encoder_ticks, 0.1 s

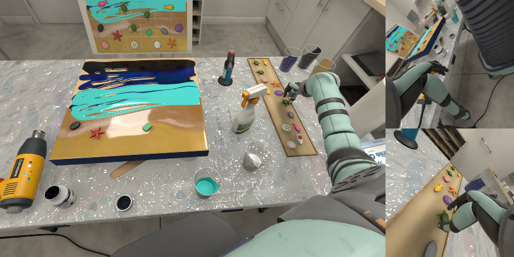R joints 13 45 26 66 58 -67 14, 439 -656 38, 1 -1 -100, 89 -45 1, 21, tips 13 16 105, 13 63 105, 5 37 63. L joints -21 68 21 90 139 -99 -53, 271 517 101, -7 -3 -100, -41 91 0, 81, tips 13 16 100, 18 -95 101, 3 -95 102. Torso joints 257. Base. Head -25 50. Camera 117 -32 612, 49 -27 -83, -42 -91 5
2190,2564,2341,2805,2703,1282,2206,21,13,16,105,13,63,105,5,37,63,1811,2817,2288,3074,3632,924,1449,81,13,16,100,18,-95,101,3,-95,102,257,0,0,2048,1764,2618

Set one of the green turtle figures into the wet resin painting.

2176,2557,2339,2831,2666,1305,2222,21,13,16,105,12,63,105,5,37,63,1810,2817,2289,3074,3632,924,1449,81,13,17,100,18,-95,101,3,-95,102,257,0,0,2048,1766,2617
